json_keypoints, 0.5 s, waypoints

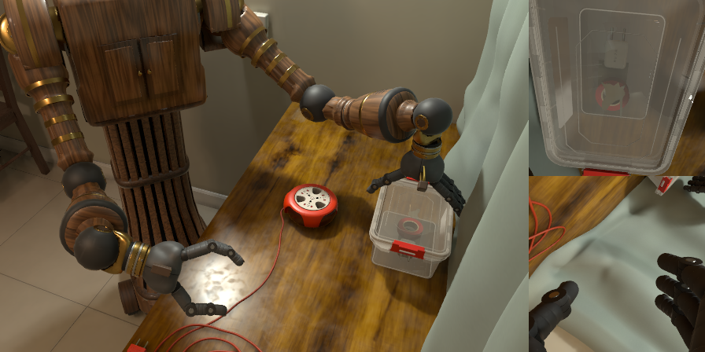R 729 1 193, 46 83 -31, -51 53 67, 76, tips 0 -47 145, 23 46 146, 0 46 147, -23 46 147. L 644 500 137, 4 4 -100, -69 -72 -5, 126, tips 0 102 125, 23 -102 129, 0 -101 129, -23 -102 129. Camera 1213 -138 852, -71 31 -63, 40 92 0
{"right": {"points": [673.7, -98.7, 229.4, 753.7, -24.5, 160.3, 704.8, 26.6, 224.8], "thumb": [0.0, -47.4, 144.9], "index": [23.0, 46.4, 146.2], "middle": [0.0, 46.0, 146.5], "ring": [-23.0, 46.0, 146.5]}, "left": {"points": [639.3, 496.1, 256.4, 593.7, 447.7, 132.6, 694.5, 553.1, 140.4], "thumb": [0.0, 102.2, 125.0], "index": [23.0, -102.3, 128.6], "middle": [0.0, -101.0, 129.4], "ring": [-23.0, -102.4, 128.6]}}

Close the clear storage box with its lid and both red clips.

{"right": {"points": [673.1, -98.6, 229.8, 753.4, -24.6, 160.5, 704.1, 26.8, 225.5], "index": [23.0, 46.7, 146.5], "middle": [0.0, 46.4, 146.5], "ring": [-23.0, 46.4, 146.5]}, "left": {"points": [566.1, 438.7, 299.5, 561.3, 412.0, 161.7, 651.5, 513.0, 216.4], "thumb": [0.0, 102.3, 124.9], "index": [23.0, -102.2, 128.7], "middle": [0.0, -102.1, 128.5], "ring": [-23.0, -102.5, 128.7]}}
